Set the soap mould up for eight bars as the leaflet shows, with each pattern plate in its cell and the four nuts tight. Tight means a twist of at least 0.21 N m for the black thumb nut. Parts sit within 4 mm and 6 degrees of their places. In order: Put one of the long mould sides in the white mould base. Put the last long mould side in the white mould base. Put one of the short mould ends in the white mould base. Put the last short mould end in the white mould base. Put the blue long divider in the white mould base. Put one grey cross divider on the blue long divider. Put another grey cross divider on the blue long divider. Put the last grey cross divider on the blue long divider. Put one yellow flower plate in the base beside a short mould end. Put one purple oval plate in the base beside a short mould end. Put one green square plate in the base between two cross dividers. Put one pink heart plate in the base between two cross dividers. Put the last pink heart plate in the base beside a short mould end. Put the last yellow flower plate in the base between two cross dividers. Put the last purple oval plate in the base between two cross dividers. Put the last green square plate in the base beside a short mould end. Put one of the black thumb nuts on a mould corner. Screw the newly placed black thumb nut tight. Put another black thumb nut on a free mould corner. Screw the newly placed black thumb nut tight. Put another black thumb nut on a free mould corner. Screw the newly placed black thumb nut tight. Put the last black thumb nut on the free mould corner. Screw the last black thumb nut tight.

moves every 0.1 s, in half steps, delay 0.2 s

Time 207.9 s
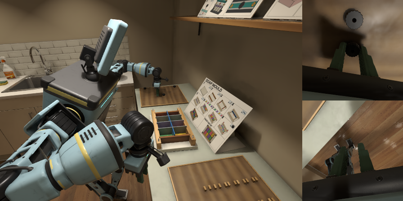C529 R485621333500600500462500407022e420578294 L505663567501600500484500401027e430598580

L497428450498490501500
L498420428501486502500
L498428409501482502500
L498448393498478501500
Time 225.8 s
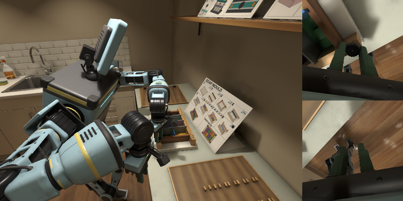C529 R485621333500600500462500407022e420577294 L503649406501600501423502436027e501591482

L500500500500618500500
L500500500500618500500
L500498500500616500500e500502500
L502498499500618500500
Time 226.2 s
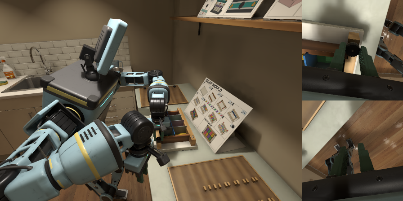C529 R485621333500600500462500407022e420577294 L503649406501600501402501520027e501592482

L502498499500616500500
L502498499500616500500e500500500
L502498499500616500500
L502498499499618498500
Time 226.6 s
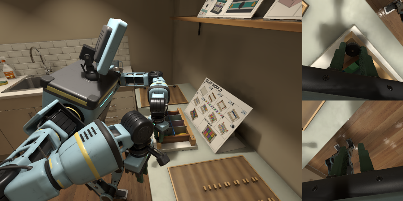C529 R485621333500600500462500407022e420577294 L503649406501600501464500593027e501593482

L502498499499618498500e500498500
L502498499499618498500
L502498499499616498500
L502498499500616500500e500500500
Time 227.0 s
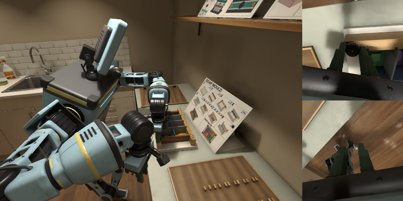C529 R485621333500600500462500407022e420577294 L503649406501600501540499592027e501594482

L502498499500616500500
L502498499499612498500
L502498499499574498500
L502498499499528498500
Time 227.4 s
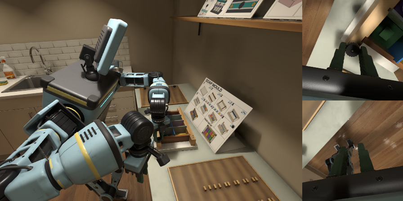C529 R485621333500600500462500407022e420577294 L503649406501600501598499522027e501595482

hold
hold
L502498499500452500514e500490496
L502498499501406497509
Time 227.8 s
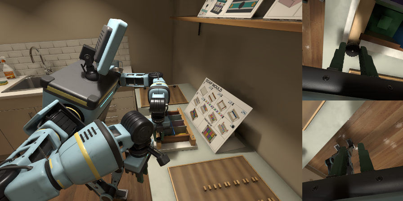C529 R485621333500600500462500407022e420577294 L503649406501600501599499516027e501595482

L502498499501388497500
L499500498500384500500e499496503
L500500500500382500500
L498500501500382500500
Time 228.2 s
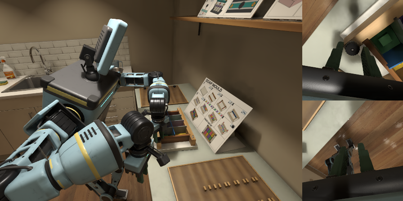C529 R485621333500600500462500407022e420577294 L503648406501600501549498587036e501593482

L498502501500382500500e500496500
L500500500500384500500
L500500500500384500500
L500500500500382500500e500496500
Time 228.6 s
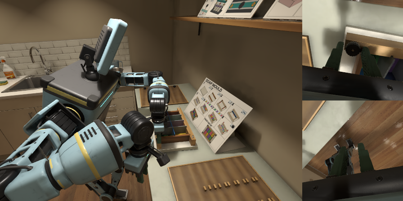C529 R485621333500600500462500407022e420577294 L503649406501600501462499593036e501593482

L500500500500382500500
L500500500500384500500e500492500
L500500500500384500500
L500500500500384500500
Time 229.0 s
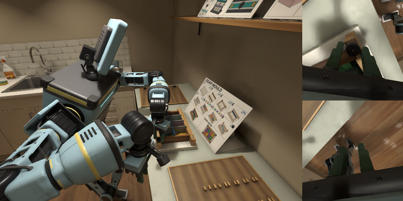C529 R485621333500600500462500407022e420577294 L503649406501600501408500539036e501592482

L500500500500382500500e500496500
L500500500500382500500
L500500500500382500500e499492503
L500500500500384500500
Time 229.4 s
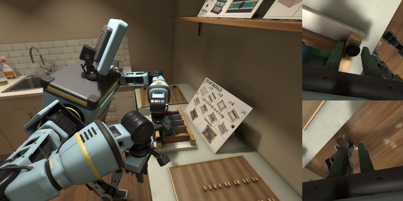C529 R485621333500600500462500407022e420577294 L503649406501600501412501453036e501591482

L500498500500384500500
L500500500500384500500e499492503
L500500500500382500500
L500500500500382500500
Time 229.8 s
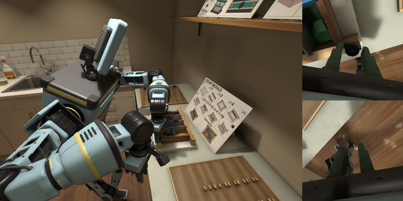C529 R485621333500600500462500407022e420577294 L503649406501600501481501402036e500590482

L500502500500382500500e499490503
L500500500499382498500
L500498500500384500500
L500500500500390500500e499492498
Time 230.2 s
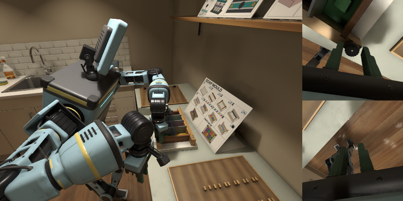C529 R485621333500600500462500407022e420577294 L503649406501600501573500432036e500588482

L500500500500428500500
L500500500500472500500
L500500500
hold
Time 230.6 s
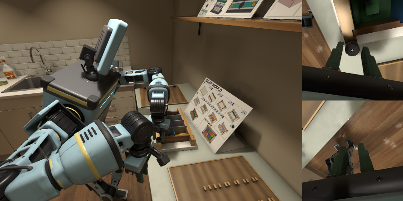C529 R485621333500600500462500407022e420577294 L503649406501600501595499469036e500587482

L500500500500508500464
L498500501500546500500
L500502500499590498500e501504502
L500502500499612498500
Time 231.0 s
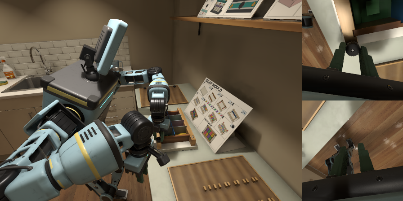C529 R485621333500600500462500407022e420577294 L503649406501600501590500456027e500587482

L500502500500616500500
L500500500500618500500e500504500
L500500500500618500500
L500500500500616500500
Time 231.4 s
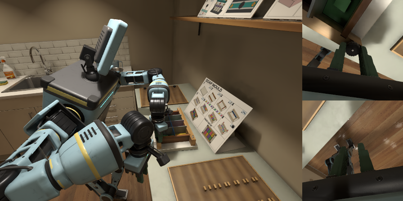C529 R485621333500600500462500407022e420577294 L503649406501600501524500403027e500589482

L500500500500618500500
L500500500500618500500e501504497
L500500500500618500500
L500500500500618500500
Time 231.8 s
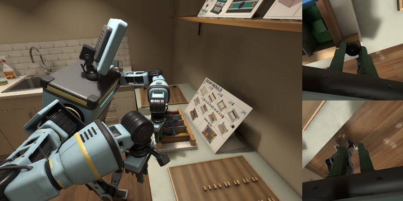C529 R485621333500600500462500407022e420577294 L503649406501600501439501421027e501591482

L500500500500618500500e500504500
L500500500500616500500
L500500500500616500500e500500496
L500500500500618500500
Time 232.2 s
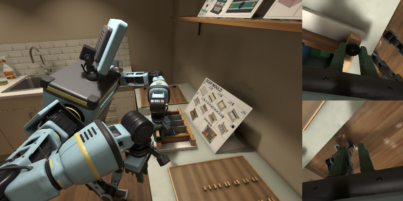C529 R485621333500600500462500407022e420577294 L503649406501600501400501508027e501592482

L499500498500618500500
L499500498500618500500e500502500
L500500500500616500500
L500500500500616500500
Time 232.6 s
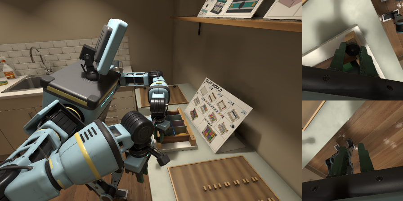C529 R485621333500600500462500407022e420577294 L503649406501600501444499583027e501593482

L500500500500618500500e500500500
L500500500500618500500
L500500500500616500500
L500500500500616500500e500500500
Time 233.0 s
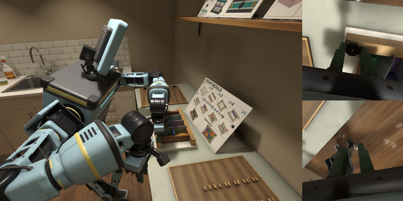C529 R485621333500600500462500407022e420577294 L503649406501600501519499598027e501593482

L500500500500616500500
L500500500500618500500
L500498500500612500500e500500500
L500498500500572500500
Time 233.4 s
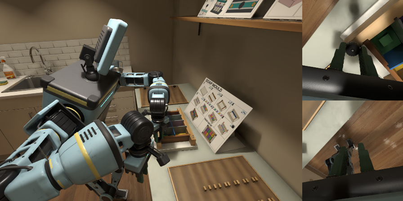C529 R485621333500600500462500407022e420577294 L503649406501600501588498547027e501594482

L500498500500528500500
hold
hold
hold
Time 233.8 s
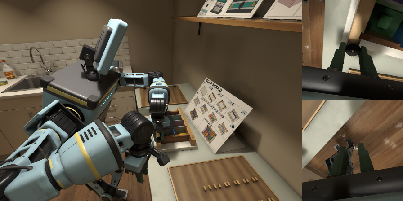C529 R485621333500600500462500407022e420577294 L503649406501600501599499516027e501594482

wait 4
L500496500500452500515
L501496502500404500509
L499498503500388500500e500494500
L498502501500384500500
L500500500500384500500
